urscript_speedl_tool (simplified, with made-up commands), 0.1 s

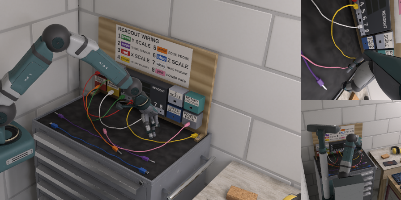R 82 1026 1587, 28 85 -44, 47 28 84, 21, tips 13 11 124, 21 54 125, 5 40 64. Base. Camera 1118, 3 48 88, 100 -6 0

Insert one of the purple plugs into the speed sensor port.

speedl(in_tool([0.041, -0.074, 0.081, 0.06, 0.39, 0.56]), a=5)
rq_move(200)
set_thumb([0.000, 0.000, 0.000])
set_index([0.000, 0.000, 0.000])
set_middle([0.000, 0.000, 0.000])
set_base([0.000, 0.000, 0.00])
